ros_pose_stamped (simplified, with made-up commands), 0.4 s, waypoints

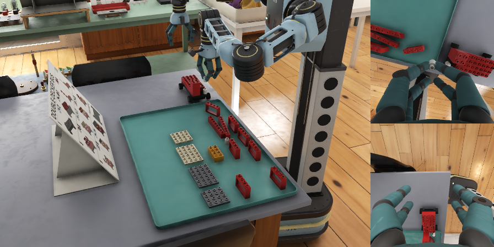R 459 -282 921, 0 0 -100, -98 -21 0, 80, tips 19 -48 131, 19 48 131, -19 48 131, -19 -48 131. L 378 80 898, 0 0 -100, 47 -88 -1, 5, tips 18 11 131, 19 -11 131, -19 -11 131, -19 11 131. Base. Camera 574 1417 1510, -6 -85 -52, -100 9 -3
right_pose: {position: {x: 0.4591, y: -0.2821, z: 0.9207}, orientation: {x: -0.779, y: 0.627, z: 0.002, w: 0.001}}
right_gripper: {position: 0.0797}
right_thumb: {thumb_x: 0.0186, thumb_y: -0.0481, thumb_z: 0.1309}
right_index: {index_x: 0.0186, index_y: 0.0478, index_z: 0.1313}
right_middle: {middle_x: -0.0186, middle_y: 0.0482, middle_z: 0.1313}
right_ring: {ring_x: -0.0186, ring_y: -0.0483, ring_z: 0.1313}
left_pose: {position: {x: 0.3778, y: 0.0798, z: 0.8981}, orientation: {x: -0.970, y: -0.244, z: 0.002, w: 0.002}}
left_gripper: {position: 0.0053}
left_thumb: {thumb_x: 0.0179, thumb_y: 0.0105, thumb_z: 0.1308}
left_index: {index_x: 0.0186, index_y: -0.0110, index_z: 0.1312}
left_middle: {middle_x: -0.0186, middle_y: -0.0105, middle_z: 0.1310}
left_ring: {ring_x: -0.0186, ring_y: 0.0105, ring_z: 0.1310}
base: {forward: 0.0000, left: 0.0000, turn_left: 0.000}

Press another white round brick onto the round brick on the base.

right_pose: {position: {x: 0.4591, y: -0.2828, z: 0.9204}, orientation: {x: -0.779, y: 0.627, z: 0.002, w: 0.000}}
right_gripper: {position: 0.0801}
right_index: {index_x: 0.0186, index_y: 0.0486, index_z: 0.1312}
right_middle: {middle_x: -0.0186, middle_y: 0.0487, middle_z: 0.1312}
right_ring: {ring_x: -0.0186, ring_y: -0.0492, ring_z: 0.1312}
left_pose: {position: {x: 0.3704, y: 0.0162, z: 0.8598}, orientation: {x: -0.988, y: -0.151, z: 0.001, w: -0.001}}
left_gripper: {position: 0.0000}
left_thumb: {thumb_x: 0.0188, thumb_y: 0.0075, thumb_z: 0.1297}
left_index: {index_x: 0.0186, index_y: -0.0065, index_z: 0.1295}
left_middle: {middle_x: -0.0186, middle_y: -0.0108, middle_z: 0.1312}
left_ring: {ring_x: -0.0186, ring_y: 0.0108, ring_z: 0.1311}
base: {forward: -0.0001, left: 0.0001, turn_left: 0.000}
